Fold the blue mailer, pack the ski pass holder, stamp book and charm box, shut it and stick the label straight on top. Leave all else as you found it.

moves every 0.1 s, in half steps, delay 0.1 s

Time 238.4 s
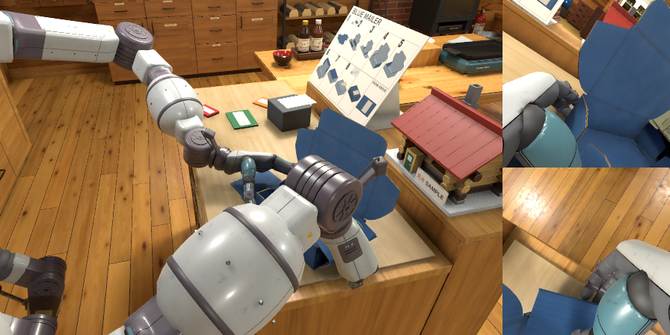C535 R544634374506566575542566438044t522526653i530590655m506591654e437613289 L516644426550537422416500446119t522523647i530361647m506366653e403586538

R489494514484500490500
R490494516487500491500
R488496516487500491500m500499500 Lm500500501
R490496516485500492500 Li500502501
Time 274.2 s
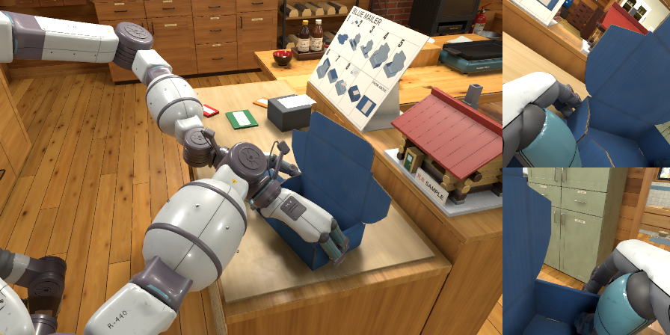C535 R540642380550586509553478418003t523548651i531572654m505570653e442615298 L516644426550537422416500446119t522518648i530365651m506365651e403586538

hold
Lt500492502i500509503m500502501
Rt500519493i499482493 Lt500491502m500503501
Lt500494501i500507502m500502501
Lt500497501i500506503
Lt499499500i500506502m500502501
Rt499517494i499484494 Lt499500500i500506502m500501501
Rt498515495i499485495m501493497 Lt500500499i500505501
R502514499t498513495i499486495m501494497 Lt500501500i501503501m500499500
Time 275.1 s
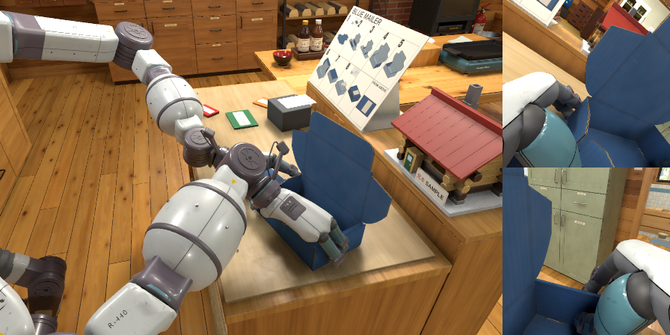C535 R540642380550586509553478418003t523548651i531573654m505571653e442615299 L516644426550537422416500446119t521518649i530365651m506365651e403586538

Rt498512496
Rt498511496 Lt500498501i500504502
R502516499t497510497 Lt500496501m500501500
Ri499487495m500495497 Lt500498500
Lt499500500i500503501m500500499
Rt497510497 Li501503501m500499500
Ri499488496m501495498 Lt499501500
Rt497510497
